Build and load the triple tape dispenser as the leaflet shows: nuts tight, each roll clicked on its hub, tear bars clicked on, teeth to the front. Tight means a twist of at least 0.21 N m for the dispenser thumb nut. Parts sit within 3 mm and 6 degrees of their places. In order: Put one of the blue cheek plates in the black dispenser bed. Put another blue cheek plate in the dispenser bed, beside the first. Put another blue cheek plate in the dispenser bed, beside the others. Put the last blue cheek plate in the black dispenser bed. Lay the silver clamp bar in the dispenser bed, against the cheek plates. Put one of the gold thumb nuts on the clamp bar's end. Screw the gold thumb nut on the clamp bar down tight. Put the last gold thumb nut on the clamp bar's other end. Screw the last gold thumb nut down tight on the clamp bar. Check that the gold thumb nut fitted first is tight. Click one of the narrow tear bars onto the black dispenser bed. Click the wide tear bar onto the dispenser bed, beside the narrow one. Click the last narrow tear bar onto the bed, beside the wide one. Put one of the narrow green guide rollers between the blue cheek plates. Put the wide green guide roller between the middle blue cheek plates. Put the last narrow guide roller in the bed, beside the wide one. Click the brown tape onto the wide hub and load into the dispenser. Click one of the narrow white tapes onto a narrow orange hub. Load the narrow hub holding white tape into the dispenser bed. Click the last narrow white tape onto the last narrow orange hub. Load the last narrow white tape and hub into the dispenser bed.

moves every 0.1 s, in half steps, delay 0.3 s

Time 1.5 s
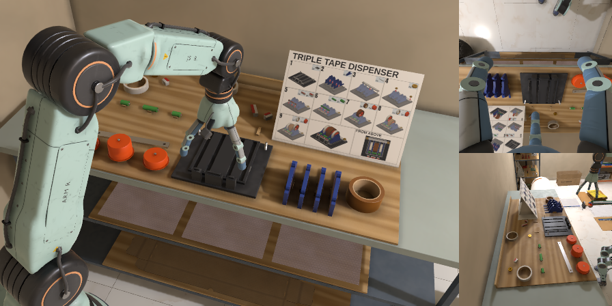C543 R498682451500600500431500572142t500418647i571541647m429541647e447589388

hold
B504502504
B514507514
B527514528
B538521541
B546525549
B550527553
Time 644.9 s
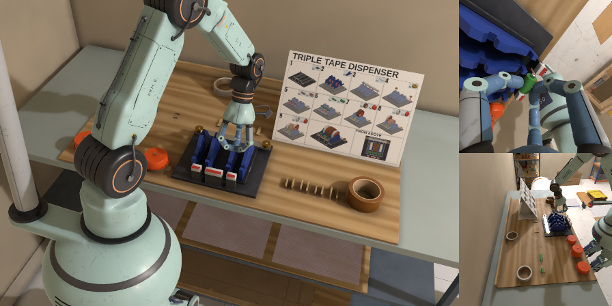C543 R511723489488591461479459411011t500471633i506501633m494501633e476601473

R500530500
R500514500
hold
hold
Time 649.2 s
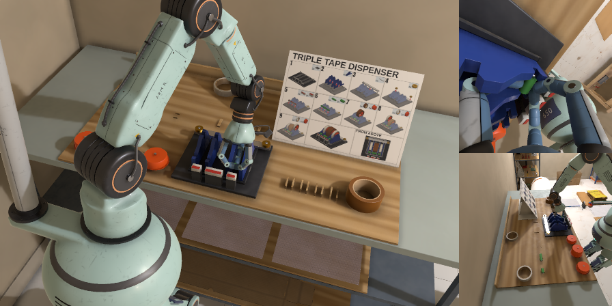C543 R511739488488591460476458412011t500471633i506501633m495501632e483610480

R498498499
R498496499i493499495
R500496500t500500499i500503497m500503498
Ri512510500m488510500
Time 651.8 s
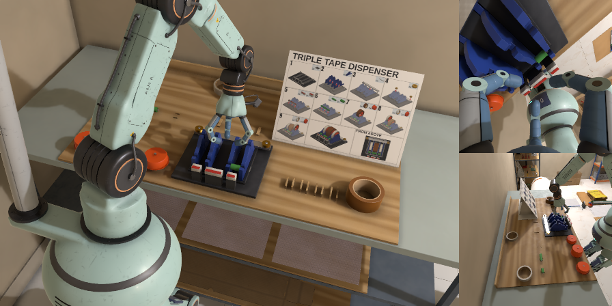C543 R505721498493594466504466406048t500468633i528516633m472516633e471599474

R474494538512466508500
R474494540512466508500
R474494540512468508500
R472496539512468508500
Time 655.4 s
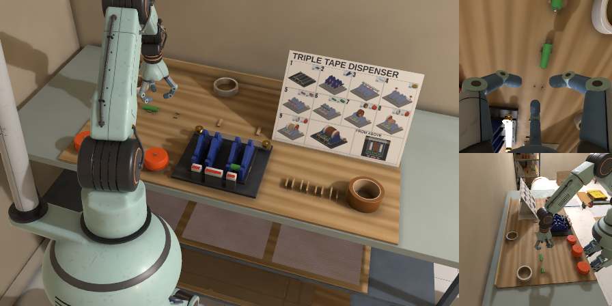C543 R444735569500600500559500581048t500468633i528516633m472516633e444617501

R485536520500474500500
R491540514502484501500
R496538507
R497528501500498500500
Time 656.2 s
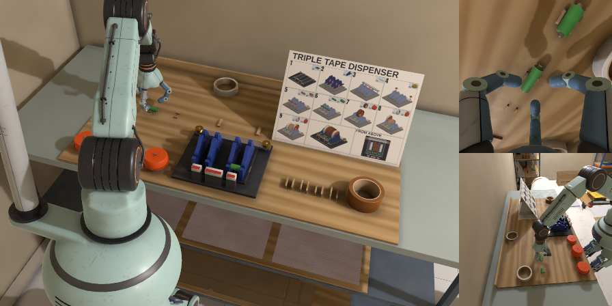C543 R437749577500600500528500596048t500468633i528516633m472516633e441630510

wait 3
R500502500
R500504500
R500506500
R500506500
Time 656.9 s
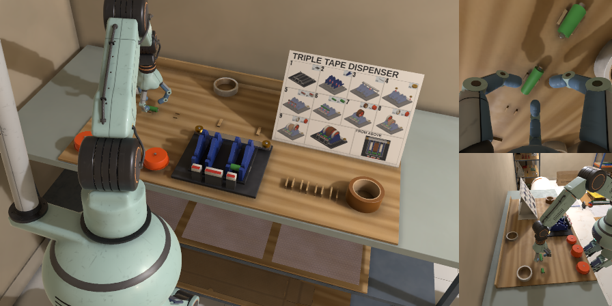C543 R437749577500600500528500596048t500468633i528516633m472516633e441630510

R500508500
R500508500
R500508500
R499508502
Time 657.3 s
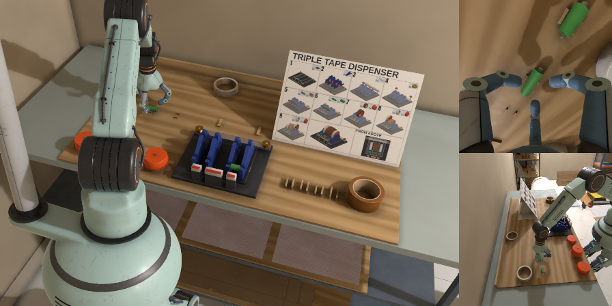C543 R437751577500600500528500596048t500468633i528516633m472516633e441631511

R499506502
R499506502
R501504503
R501502503
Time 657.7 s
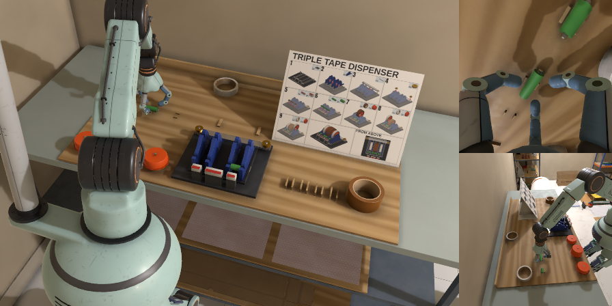C543 R437752577500600500528500596048t500468633i528516633m472516633e441632511

hold
hold
hold
hold
hold
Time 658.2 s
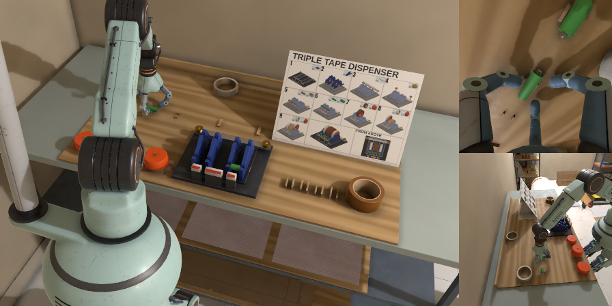C543 R437753577500600500528500596048t500468633i528516633m472516633e441633512

R499500502
R497500503t500505500i496497500m505498500
hold
Ri495497500
Rt500498500i495497500m504498500
Ri495497500m504497500
Ri495497500m504497500
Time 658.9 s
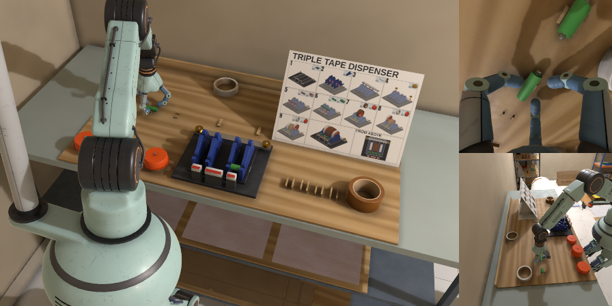C543 R437753578500600500528500596042t500470634i525514633m476514633e441633512

Ri495497500m504497500
Ri495497500m504498500
Ri495497500m504498500
Ri495497500m505498500
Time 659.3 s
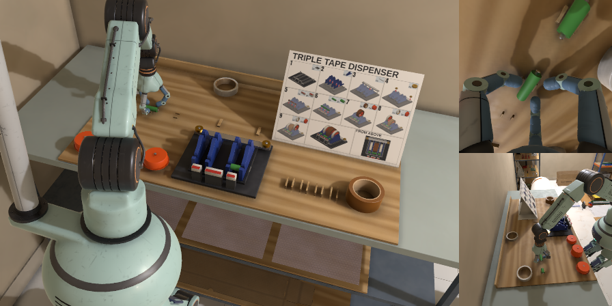C543 R437753578500600500528500596036t500468633i519511633m480511633e441633512

Ri495497500m504498500
Ri495497500m504498500
Ri495497500m504497500
Ri495497499m504497500
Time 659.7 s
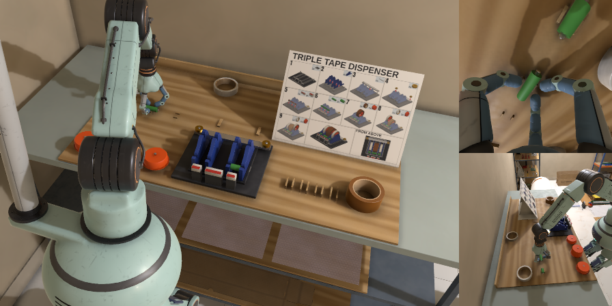C543 R437753578500600500528500596028t500468633i514508633m485509633e441633512

Rt500499500i495497499m504497500
Ri495497500m505498500
Ri496498500m505498500
Rm505498500
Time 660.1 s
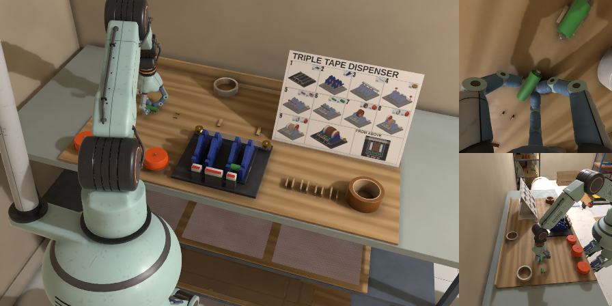C543 R437753578500600500528500596020t500468633i508504633m489506633e441633512

Ri498499499m502499499
Rt500503499i495498496m504498496
Rt500504499i498500499m504498499
hold
hold
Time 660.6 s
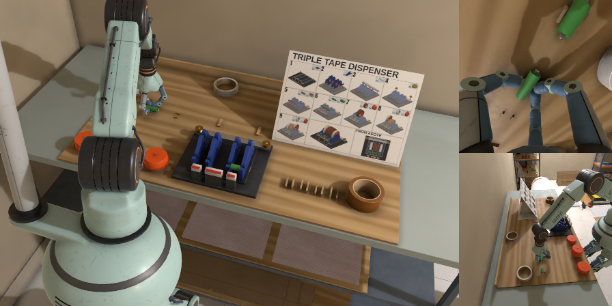C543 R437753578500600500528500596016t500467633i505502634m493504634e441633512

Ri498500499
hold
hold
Rt500497502i496499498m504498498
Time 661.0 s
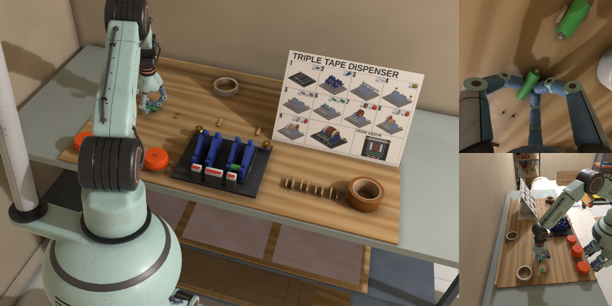C543 R437753578500600500528500596013t500471632i506502634m493503634e441633512

Rt500499501i493498495m506497495
Rt500502500i491496493m509495493
hold
Rt500503499
Rt500501500i493497495m507497495
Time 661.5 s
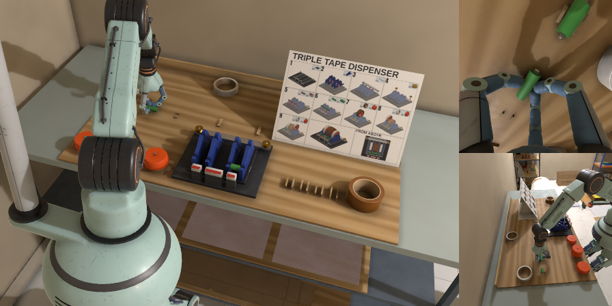C543 R437753578500600500528500596014t500470633i506502634m493503634e441633512

hold
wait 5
R501496498
R500492500
R500490500t500501499i492497495m508497494
